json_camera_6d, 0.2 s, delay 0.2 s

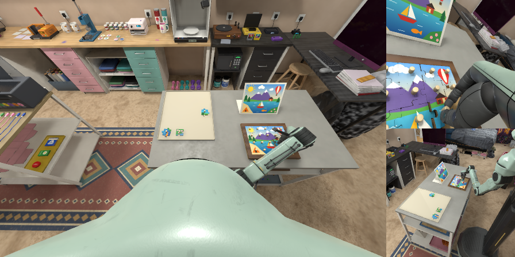R 547 75 802, 2 54 84, 70 -61 38, 0, tips 21 41 148, 22 65 150, 8 54 76, -14 52 67. Base. Head 0 57. Camera 774, -1 -54 -84
{"arm": {"position": [0.547, 0.075, 0.802], "rotation": [-0.715, -0.580, 0.390, 0.699, -0.607, 0.378], "gripper": 0.000, "thumb": [0.021, 0.041, 0.148], "index": [0.022, 0.065, 0.150], "middle": [0.008, 0.054, 0.076], "ring": [-0.014, 0.052, 0.067]}, "base": [0.000, 0.000, 0.000], "head": [0.000, 1.000]}

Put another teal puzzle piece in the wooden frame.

{"arm": {"position": [0.547, 0.076, 0.804], "rotation": [-0.661, -0.619, 0.424, 0.749, -0.568, 0.340], "gripper": 0.000, "thumb": [0.024, 0.053, 0.145], "index": [0.024, 0.054, 0.145], "middle": [0.008, 0.054, 0.076], "ring": [-0.014, 0.052, 0.067]}, "base": [0.000, 0.000, 0.000], "head": [-0.001, 1.000]}
